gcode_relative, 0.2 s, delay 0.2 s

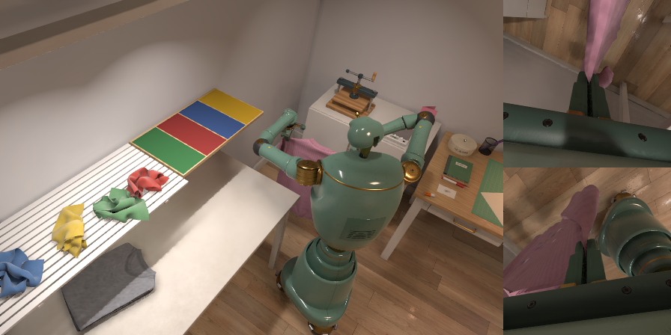R 380 -146 917, 0 0 -100, -84 -55 0, 3. L 604 219 915, 22 -13 -97, -83 49 -25, 3. Base. Camera -1032 667 2302, 70 -11 -70, -7 -99 8

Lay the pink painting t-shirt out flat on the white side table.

T1 G91 G1 X0.0 Y0.2 Z-19.6 A0.0 B0.0 C0.0 S2.9
T2 G91 G1 X-0.1 Y0.1 Z-19.4 A0.0 B0.0 C0.0 S0.0
